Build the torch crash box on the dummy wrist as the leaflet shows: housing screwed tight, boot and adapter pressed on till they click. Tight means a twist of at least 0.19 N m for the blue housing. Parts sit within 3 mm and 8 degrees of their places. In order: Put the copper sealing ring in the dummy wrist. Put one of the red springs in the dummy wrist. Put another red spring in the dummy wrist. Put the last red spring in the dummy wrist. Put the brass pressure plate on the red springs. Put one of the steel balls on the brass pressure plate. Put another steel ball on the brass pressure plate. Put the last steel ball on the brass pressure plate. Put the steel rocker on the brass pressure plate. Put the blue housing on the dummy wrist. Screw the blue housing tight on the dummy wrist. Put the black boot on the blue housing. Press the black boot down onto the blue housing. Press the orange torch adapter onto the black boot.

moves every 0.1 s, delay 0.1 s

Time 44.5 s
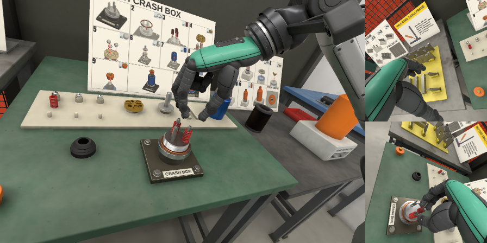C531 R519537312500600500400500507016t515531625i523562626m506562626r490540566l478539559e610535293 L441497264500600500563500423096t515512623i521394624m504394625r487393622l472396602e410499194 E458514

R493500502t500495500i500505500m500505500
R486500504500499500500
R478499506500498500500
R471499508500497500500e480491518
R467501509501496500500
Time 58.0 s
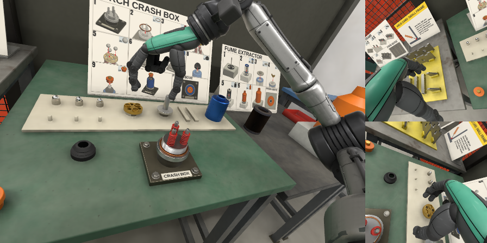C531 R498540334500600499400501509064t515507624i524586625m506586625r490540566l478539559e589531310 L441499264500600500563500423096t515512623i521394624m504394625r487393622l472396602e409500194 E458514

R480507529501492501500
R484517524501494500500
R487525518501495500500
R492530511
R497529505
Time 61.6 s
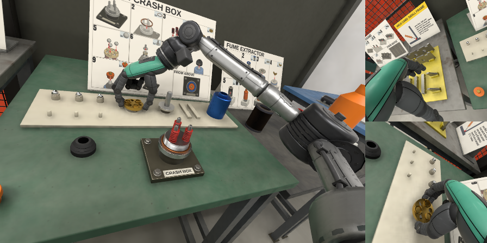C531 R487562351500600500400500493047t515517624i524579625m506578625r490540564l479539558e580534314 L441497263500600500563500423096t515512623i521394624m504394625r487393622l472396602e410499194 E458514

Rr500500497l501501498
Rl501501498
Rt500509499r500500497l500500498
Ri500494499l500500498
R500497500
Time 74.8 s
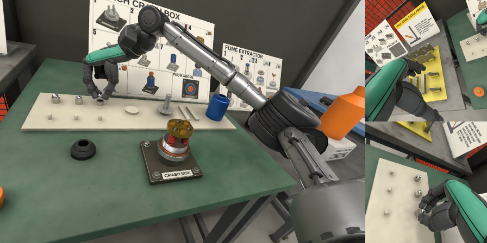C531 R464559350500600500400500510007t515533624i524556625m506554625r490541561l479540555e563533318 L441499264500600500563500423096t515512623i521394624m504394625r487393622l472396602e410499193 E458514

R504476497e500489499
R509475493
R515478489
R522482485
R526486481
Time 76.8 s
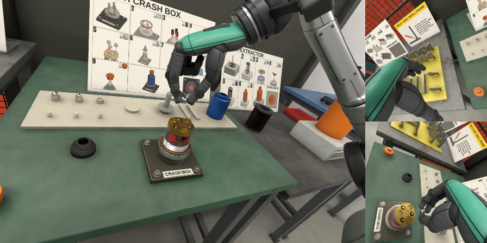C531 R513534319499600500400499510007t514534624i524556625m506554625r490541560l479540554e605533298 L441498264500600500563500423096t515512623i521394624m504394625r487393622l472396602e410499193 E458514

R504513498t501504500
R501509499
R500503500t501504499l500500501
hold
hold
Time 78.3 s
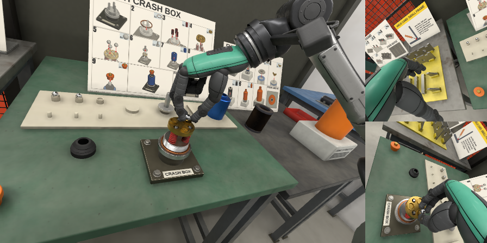C531 R517541316500600500400500510007t515534624i524556625m506554625r490541560l478540555e610535294 L441498264500600500563500423096t515512623i521394624m504394625r487393622l472396602e410499193 E458514

hold
R500500499
hold
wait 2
Rt500502500i500499500m500499500
Rt501500500i500499500m500499500
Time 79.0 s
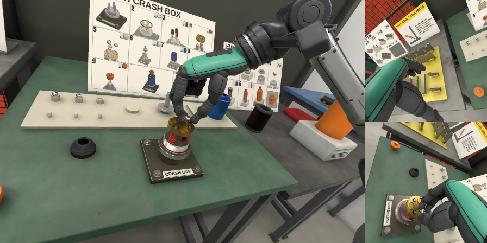C531 R517542316500600500400500510007t514533624i524556625m506554625r490541560l478540555e610535293 L441498264500600500563500423096t515512623i521394624m504394625r487393622l472396602e410499193 E458514

Rt500499500i500501500m500501500
Rt500498500i500502500m500502500
Rt500498500i500503500m500503500
Rt500497500i500503500m500504500
Rt500497500i500506500m500508500r500500502l500500502
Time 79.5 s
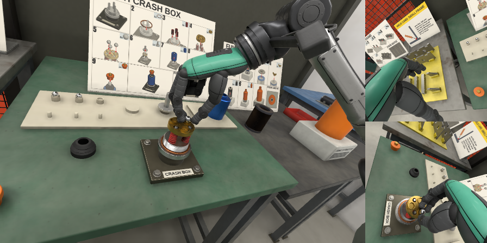C531 R517542316500600500400500510010t514531624i524558625m506556625r490541560l478540555e610535293 L441498264500600500563500423096t515512623i521394624m504394625r487393622l472396602e410499193 E458514

Rt500499500i500506500r500499504l500499503
Ri500506500r500499505l501499503
Rt501501500i500506501r500499503l501499503
R500499500r500500502
R501496500i500506501l500500501
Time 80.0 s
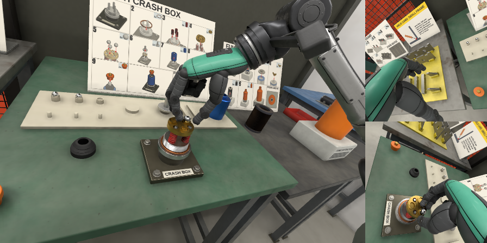C531 R517542316500600500400500510019t514529624i523562624m506564625r491540564l479539558e610535293 L441498264500600500563500423096t515512623i521394624m504394625r487393622l472396602e410499193 E458514

R500491500
R499487500i501502501r500500501
R500486500i500497500
R500488499
R500492500
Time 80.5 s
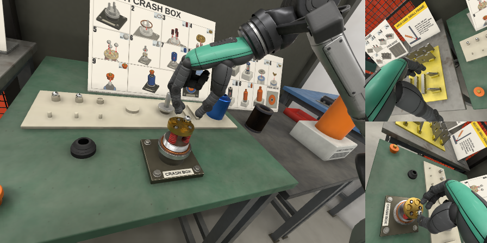C531 R517537316500600500400500510021t515530624i524567626m506564625r491540566l479539559e608534295 L441498264500600500563500423096t515512623i521394624m504394625r487393622l472396602e410499193 E458514

hold
hold
hold
R494500501500501500500t500497500i500502500m500503500
R487500504
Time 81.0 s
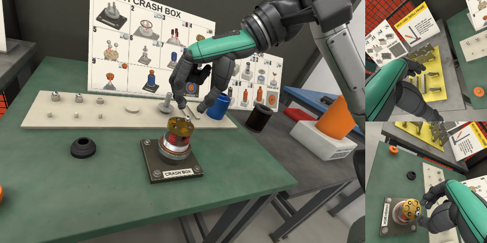C531 R517535316500600500400500510020t515530624i523564625m506564625r491540566l479539559e607534296 L441498264500600500563500423096t515512623i521394624m504394625r487393622l472396602e410499193 E458514

R480501507500501500500
R474502511500501500500e483492515
R470502514500501500500
R468501516500502500500
R467502516
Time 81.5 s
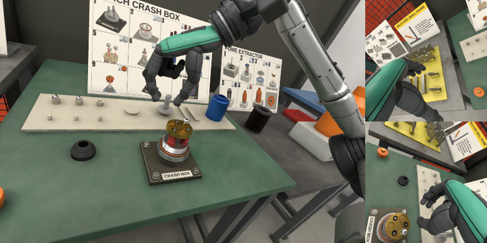C531 R504537323500600499401500512025t515527624i523566625m506567625r491540566l479539559e599532304 L441499264500600500563500423096t515512623i521394624m504394625r487393622l472396602e410500193 E458514

R465501516501502501500e473492516
R464500516501502501500
R465499516
R465501515501501500500
R464503515501502500500e470493510
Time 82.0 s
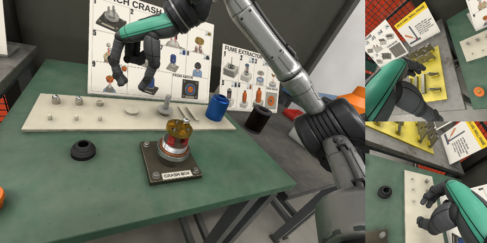C531 R485538331500600499401500514025t515527624i523566625m506567625r491540566l479539559e583529312 L441499264500600500563500423096t515512623i521394624m504394625r487393622l472396602e410500193 E458514

R464503515
R466502515500502501500
R466501516501502501500
R467502516501502501500
R469507515
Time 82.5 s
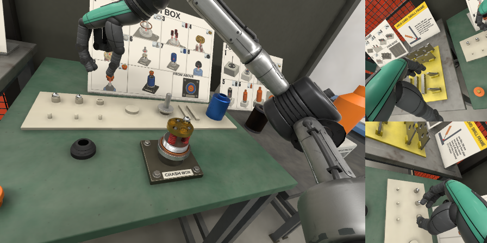C531 R467538339500600499402501518025t515527624i523566625m506567625r491540566l479539559e566525317 L441498264500600500563500423096t515512623i521394624m504394625r487393622l472396602e410499193 E458514

R472513514e476499501
R477522512
R482528509501501501500
R489533506
R494530504
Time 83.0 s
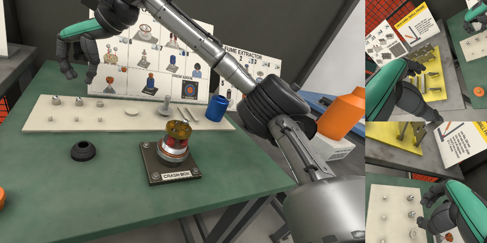C531 R454548346500600500402500518025t515527624i523566625m506567625r491540566l479539559e553528318 L441499264500600500563500423096t515512623i521394624m504394625r487393622l472396602e409500194 E458514

R498524500500500500500
R500516499
R500508499
hold
hold
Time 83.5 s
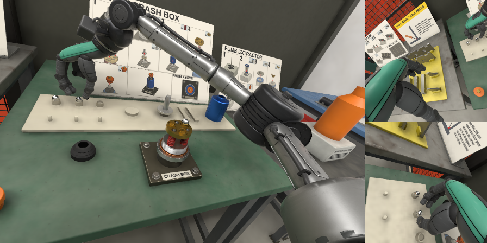C531 R452560346500600500402500519025t515527624i523566625m506567625r491540566l479539559e554532319 L441499264500600500563500423096t515512623i521394624m504394625r487393622l472396602e409500193 E458514

hold
R501499499
R502500499
R503501499
R503502498
R502503498
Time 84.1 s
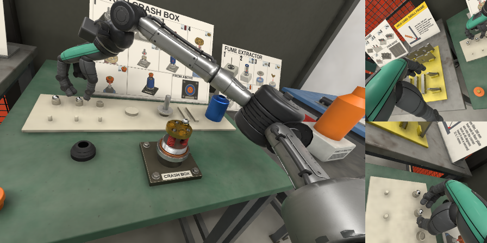C531 R453560346500600500402500519025t515527624i523566625m506567625r491540566l479539559e554533319 L441499264500600500563500423096t515512623i521394624m504394625r487393622l472396602e409500193 E458514

R501504499
R501505500
R501504500
R501502500
hold
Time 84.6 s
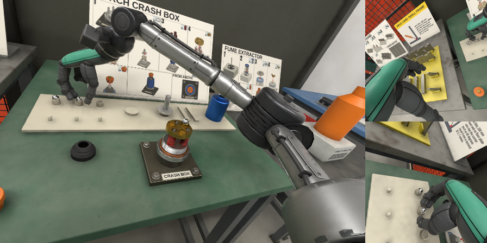C531 R454562346500600500402500519025t515527624i523566625m506567625r491540566l479539559e556534319 L441499264500600500563500423096t515512623i521394624m504394625r487393622l472396602e409500193 E458514

hold
Rt500504500i500497500m500497500
Rt500506500i500495500m500495500
Rt500506500i500495500m500495500
Rt500505500i500495500m500494500
Rt500505500i500495500m500494500
Rt500505500i500495500m500494500
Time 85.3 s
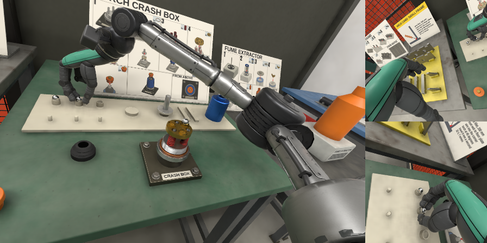C531 R454562346500600500402500519013t515533625i523561626m506561626r491540566l479539559e556534319 L441499264500600500563500423096t515512623i521394624m504394625r487393622l472396602e409500193 E458514

Rt500505500i500494500m500499499
Rt500501500i500498500m500497499
Rt500505498i499497499m500495498r499500499l500500499
Rr500500497l500500498
Rl500500497
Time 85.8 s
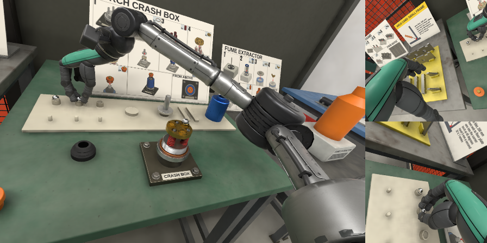C531 R454562346500600500402500519007t515536625i524557626m507560626r490540566l479539559e556534319 L441499264500600500563500423096t515512623i521394624m504394625r487393622l472396602e409500193 E458514

Rr500500497
Rt501505499r500500497l501501498
Rl501501498
Rr500501498l500501498
Ri500497498
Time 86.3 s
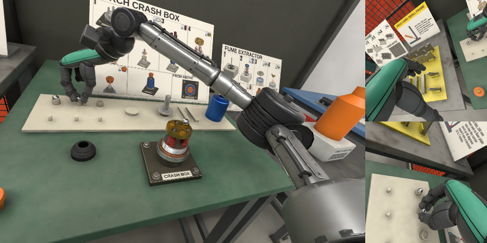C531 R454562346500600500402500519007t515537624i523557626m507559626r490540561l479540555e556534319 L441499264500600500563500423096t515512623i521394624m504394625r487393622l472396602e410500193 E458514

R500499500e501496500
R500497500r499501499
R500495500t501504499i499498500
R500493499t501503499i499499500
R500494499
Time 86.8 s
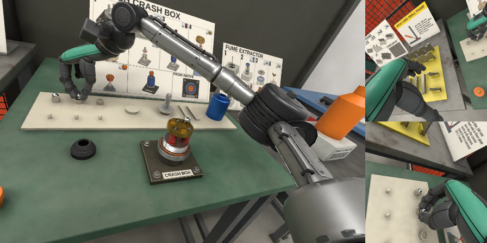C531 R454560345500600500402500519006t515537625i524557625m507558626r490541560l478540554e556532318 L441498264500600500563500423096t515512623i521394624m504394625r487393622l472396602e410499193 E458514

R500495500t500504498m499497498r500500501
hold
hold
hold
hold
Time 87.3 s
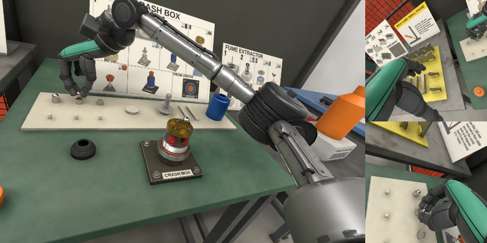C531 R454559345500600500402500519006t516536624i523557625m506558625r490541560l478540554e555531318 L441498264500600500563500423096t515512623i521394624m504394625r487393622l472396602e410499193 E458514

R500494499
R500487499
R501480499
R503476498
R509476494
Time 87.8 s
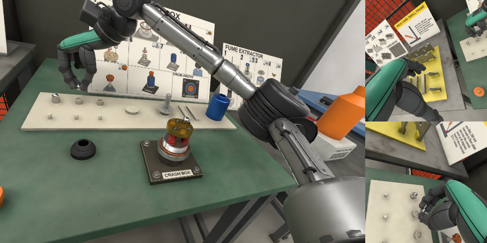C531 R454553345500600500402500519006t516536624i523557625m506557625r490541560l478540554e555529318 L441498264500600500563500423096t515512623i521394624m504394625r487393622l472396602e410499193 E458514

R515478491500501500500
R522481488500502500500
R526485485500502500500
R528488484500502500500t499505499i500498499m500498500e528496496
R528488484500502500500r500500499
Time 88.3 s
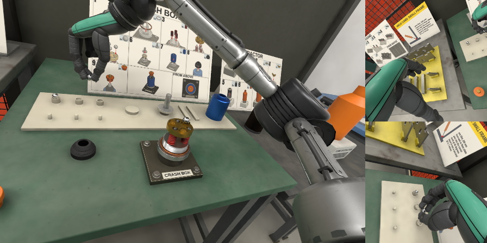C531 R463544340500600500402500521006t516536624i523557625m506557625r490541560l478540554e562527317 L441498264500600500563500423096t515512623i521394624m504394625r487393622l472396602e410499193 E458514

R528487483500502499500i500497499
R528488483499502499500
R528488484m500496498
R529489485500502500500
R529490485500502499500
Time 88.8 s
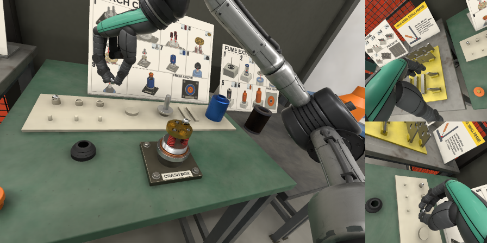C531 R479538331500600500403500525005t515537624i524556625m506558626r490541560l478540554e576527315 L441499264500600500563500423096t515512623i521394624m504394625r487393622l472396602e410500193 E458514

R528491485499502499500
R529494484499502500500
R531497484500502500500
R531499483500502499500
R530499482500503499500
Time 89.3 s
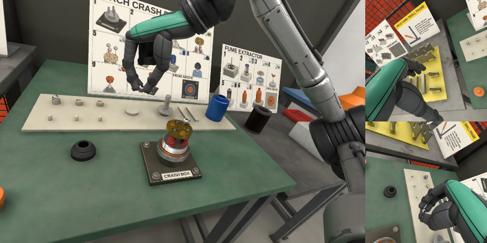C531 R495535323500600501404500529005t515537624i524556625m506558626r490541560l478540554e589529309 L441499264500600500563500423096t515512623i521394624m504394625r487393622l472396602e409500193 E458514

R530499482
R530500484499502500500
R524504488499502500500
R517508492
R509512496i499500500m500498499
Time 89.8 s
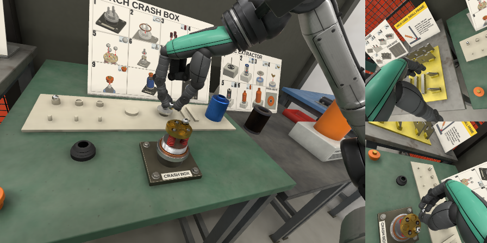C531 R509536315500600501406499533005t515537624i524556625m506558626r490541560l478540554e602532301 L441499264500600500563500423096t515512623i521394624m504394625r487393622l472396602e409500193 E458514

R504513499
R501508500
Rt499504499i500499500
Rr500500501
Rt501501500i500499500m500498500l500500501
